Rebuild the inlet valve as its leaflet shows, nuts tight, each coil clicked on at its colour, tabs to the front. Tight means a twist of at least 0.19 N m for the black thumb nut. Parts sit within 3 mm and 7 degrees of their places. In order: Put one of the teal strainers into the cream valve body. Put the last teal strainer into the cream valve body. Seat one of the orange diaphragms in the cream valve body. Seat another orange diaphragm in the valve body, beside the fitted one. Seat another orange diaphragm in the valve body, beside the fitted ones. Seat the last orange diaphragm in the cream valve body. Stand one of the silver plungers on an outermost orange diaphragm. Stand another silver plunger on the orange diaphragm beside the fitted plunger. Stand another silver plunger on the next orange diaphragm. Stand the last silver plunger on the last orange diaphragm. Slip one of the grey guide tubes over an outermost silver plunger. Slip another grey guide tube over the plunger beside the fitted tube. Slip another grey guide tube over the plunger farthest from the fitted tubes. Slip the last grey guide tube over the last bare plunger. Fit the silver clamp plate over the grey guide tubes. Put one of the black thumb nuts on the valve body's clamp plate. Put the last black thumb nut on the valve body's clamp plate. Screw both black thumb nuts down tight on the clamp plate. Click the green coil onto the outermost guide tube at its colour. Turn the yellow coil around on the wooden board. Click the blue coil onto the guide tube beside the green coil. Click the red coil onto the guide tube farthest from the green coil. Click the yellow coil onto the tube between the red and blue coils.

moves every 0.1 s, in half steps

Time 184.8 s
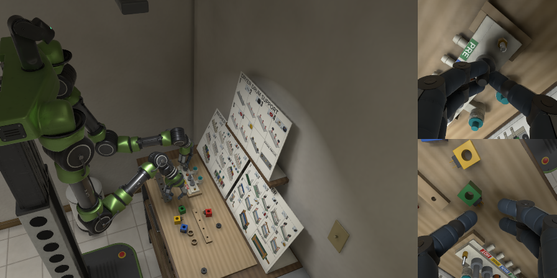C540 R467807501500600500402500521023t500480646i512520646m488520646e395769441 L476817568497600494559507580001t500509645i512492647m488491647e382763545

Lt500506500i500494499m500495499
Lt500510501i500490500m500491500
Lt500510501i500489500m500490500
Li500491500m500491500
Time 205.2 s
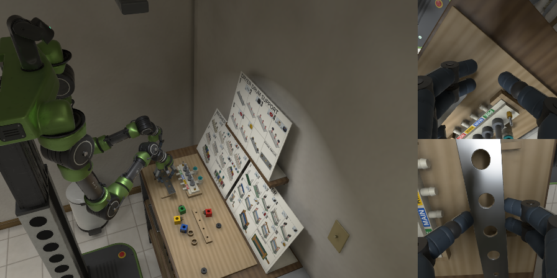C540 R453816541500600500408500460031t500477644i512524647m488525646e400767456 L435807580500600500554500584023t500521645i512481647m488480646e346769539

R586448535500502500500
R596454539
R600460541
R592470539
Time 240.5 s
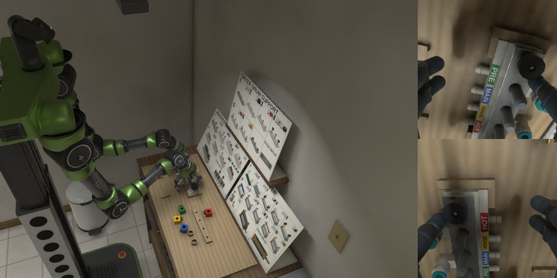C540 R481820529500600500410500456092t500445646i512554647m488554647e408766456 L465820565500600500586500551091t500553646i512446647m488446647e364768542

R488498478 L516498516t500499500
R498500476 L510500528t500503500
R506500472 L500500534
R506500470t500506501 L488496532
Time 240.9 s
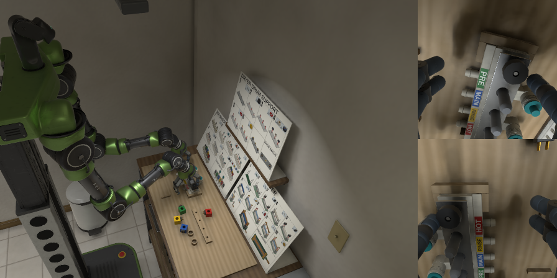C540 R480819527500600500411500455098t500439645i512554647m488554647e406767454 L467820570500600500586500551091t500554646i512446647m488446647e367767543

R506500468t500508501 L478496524
R506500472t500509501 L472496516
R512500484t500509501 L472498500
R516498496t500508501 L476500486
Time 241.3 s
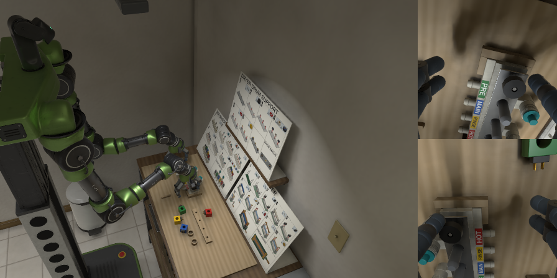C540 R482820522500600500410500455091t500446646i512554647m488554647e406767452 L463819573500600500586500551092t500555646i512446647m488446647e364768543

R518498514t500503500 L488500478
R514498526t500498500 L500500476
R502500534t500496500 L508500472t500496500
R492496536 L510498470
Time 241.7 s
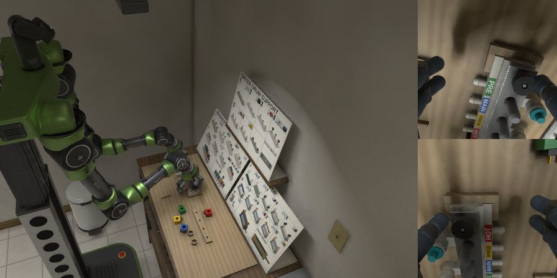C540 R485820526500600500410500455090t500447646i512554647m488554647e409766456 L463820570500600500586500551097t500560645i512446647m488446647e363768543

R480498528 L508498468t500493501
R476496516 L508498472t500492501
R472498500 L512500482t500492501
R476498486 L516500498t500493501
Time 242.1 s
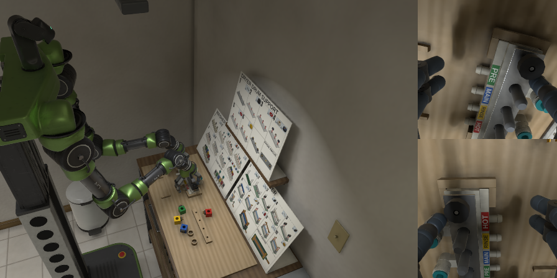C540 R481819530500600500410500456092t500445646i512554647m488554647e408766457 L465820566500600500586500551091t500554646i512446647m488446647e364768542

R486498478 L518498514t500498500
R498500474 L512500528t500502500
R504500472t500503500 L502498534t500504500
R508500468t500505500 L490498532
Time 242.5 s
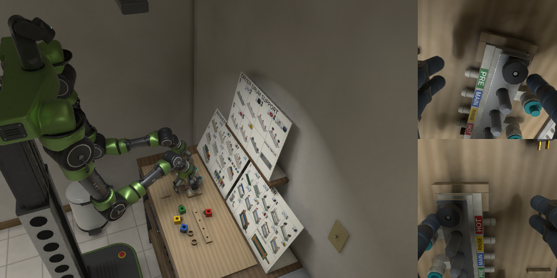C540 R480819527500600500411500455097t500440645i512554647m488554647e406767454 L467820570500600500586500551091t500554646i512446647m488446647e367767543

R508500468t500507500 L478496524
R508500470t500508501 L470496514
R512500482t500508501 L472496498
R516498496t500507501 L476500486
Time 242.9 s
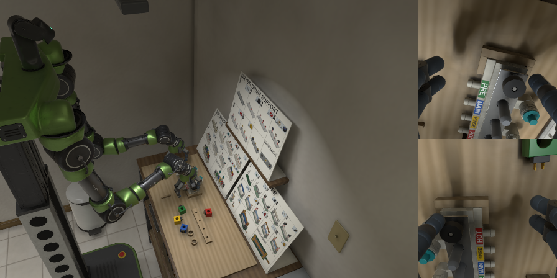C540 R482820522500600500410500455092t500445645i512554647m488554647e406767452 L463819573500600500586500551092t500555646i512446647m488446647e364768543

R518498514t500502500 L488500478
R514500526t500498500 L498500476
R502502532t500497500 L506500472t500496500
R492500534 L510498470t500494501
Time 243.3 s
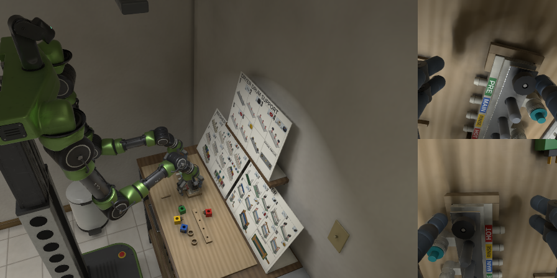C540 R485820526500600500410500455091t500446646i512554647m488554647e409766456 L463820570500600500586500551098t500561645i512446647m488446647e362768543

R480500526 L510498470t500492501
R476498516t500499500 L510498472t500491501
R472498500 L512500484t500491501
R474498486 L514500498t500494500
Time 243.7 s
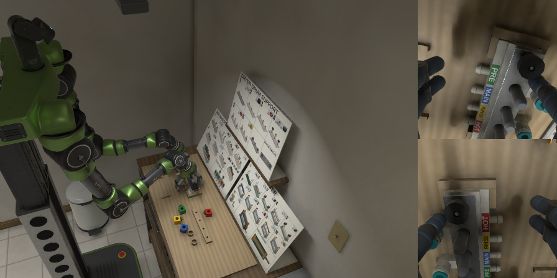C540 R481820529500600500410500456092t500445646i512554647m488554647e408766457 L465820565500600500586500551091t500553646i512446647m488446647e364768542

R484500478 L516498516t500499500
R496500476 L512498528t500503500
R504500472 L502498534t500504500
R506500470t500506501 L490498532
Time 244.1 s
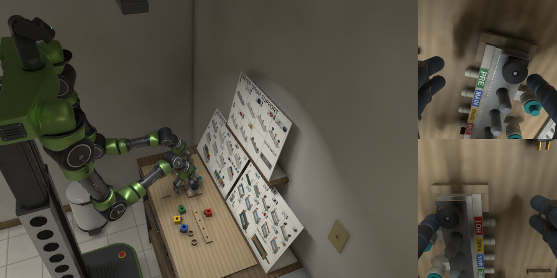C540 R480820527500600500411500455098t500439645i512554647m488554647e406767454 L467820570500600500586500551091t500554646i512446647m488446647e367767543

R506500468t500508501 L478496524
R506498470t500509501 L472496514
R512498480t500510501 L472496498
R516498494 L476498484
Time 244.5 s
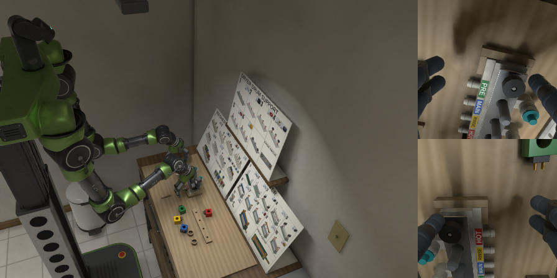C540 R482820522500600500410500455092t500445645i512554647m488554647e406767452 L463819573500600500586500551092t500555646i512446647m488446647e364768543

R518498514 L488500476
R514500528t500498500 L498502474
R502500534t500496500 L506500472
R492500534 L508500472t500493501
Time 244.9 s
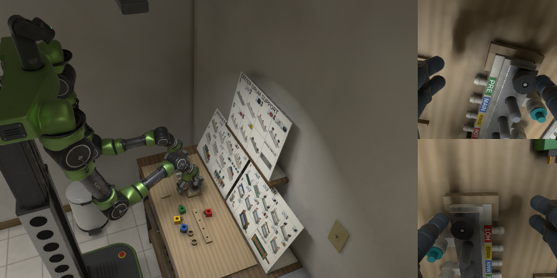C540 R485820526500600500410500455090t500447646i512554647m488554647e409766455 L463819570500600500586500551098t500561645i512446647m488446647e362768543

R480498528 L508500470t500492501
R474496518 L510500472t500491501
R472496502 L512498482t500491501
R476498486 L516498498
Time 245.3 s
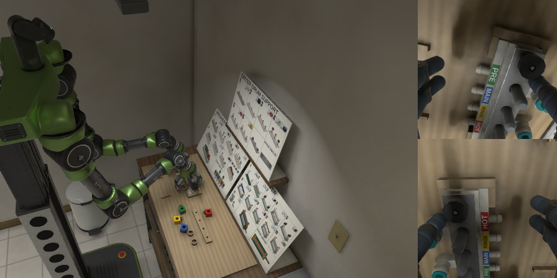C540 R481820530500600500410500456092t500445646i512554647m488554647e408766457 L465820565500600500586500551091t500553646i512446647m488446647e364768542

R488500478 L516498516t500499500
R498500474 L512500528t500503500
R506500472 L502500534t500504500
R508498468t500505501 L492498532
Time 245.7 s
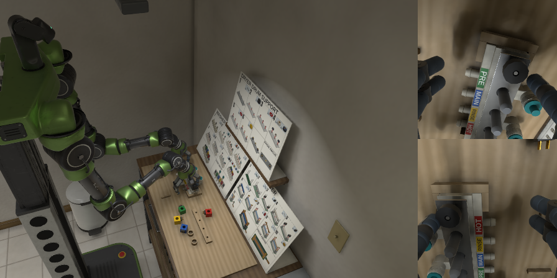C540 R480820527500600500411500455097t500440645i512554647m488554647e406767454 L467820570500600500586500551091t500554646i512446647m488446647e367767543

R508500468t500507501 L488496520
R506500472t500508501
R510500484t500509501
R516500496
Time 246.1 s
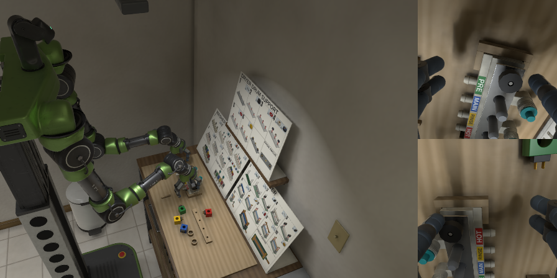C540 R482820522500600500410500455092t500445646i512554647m488554647e406767452 L466819572500600500586500551092t500555646i512446647m488446647e366768544

R518498514
R514498528t500499500
R502498534t500497500
R494496534t500496500
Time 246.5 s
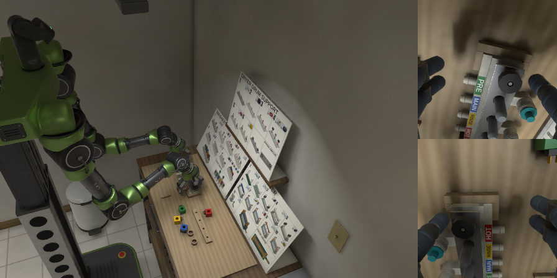C540 R485820526500600500410500455090t500447646i512554647m488554647e409766456 L466820572500600500586500551092t500555646i512446647m488446647e366768544

R490498522 L498498500
hold
R498498502
hold
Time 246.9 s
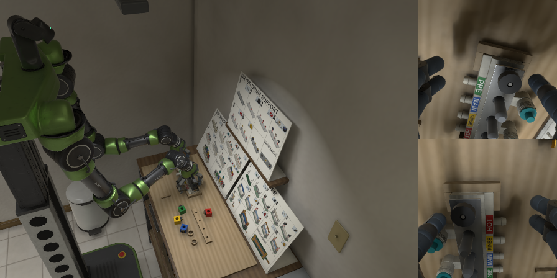C540 R484820529500600500410500455092t500445646i512554647m488554647e409766457 L466820573500600500586500551092t500555646i512446647m488446647e366768544

hold
R488500504
R480500506
R472500496
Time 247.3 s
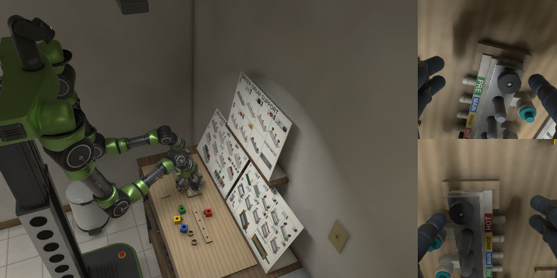C540 R482820530500600500410500455092t500445646i512554647m488554647e409766457 L466820573500600500586500551092t500555646i512446647m488446647e366768544

R476498484
R486498476
R496500474
R504500472t500503500
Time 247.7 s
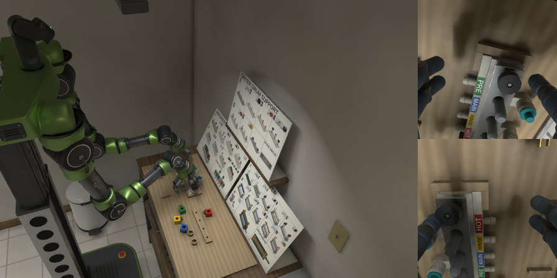C540 R480820527500600500411500455097t500440645i512554647m488554647e407767454 L466820573500600500586500551092t500555646i512446647m488446647e366768544

R508500470t500506500 L496498498
R508498468t500508500 L488498500
R508498472 L480498502
R510498482t500508501 L476498496
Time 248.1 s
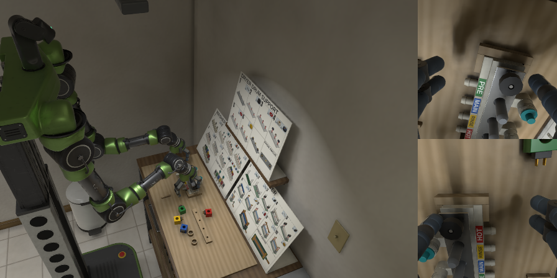C540 R482820523500600500411500455094t500443645i512554647m488554647e406767452 L465820573500600500586500551092t500555646i512446647m488446647e365768544

R516498496 L478500486
R518498514t500501501 L486500480
R516498526t500498500 L498500478
R504500534t500497500 L506500474
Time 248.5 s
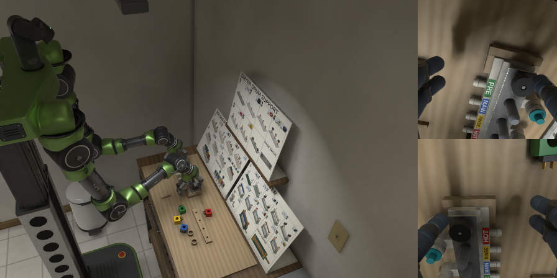C540 R485820524500600500410500455090t500447646i512554647m488554647e408766454 L462820571500600500586500551097t500560645i512446647m488446647e362768543

R492498536 L508500470t500495501
R478500528 L508500468t500493501
R474498516 L508500472
R472498500 L512498482t500492501
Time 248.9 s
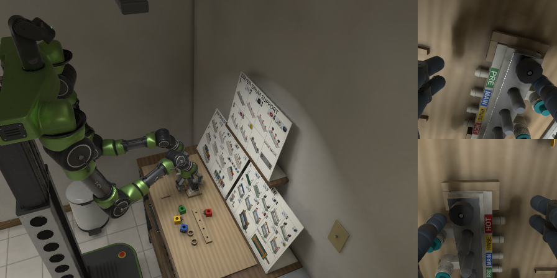C540 R482820530500600500410500455092t500445646i512554647m488554647e409766457 L464820566500600500586500551094t500557646i512446647m488446647e364768542

R476498486 L516498496t500494500
R488500478 L518498514t500499500
R498502476 L512500526t500503500
R504500474t500503500 L502498534
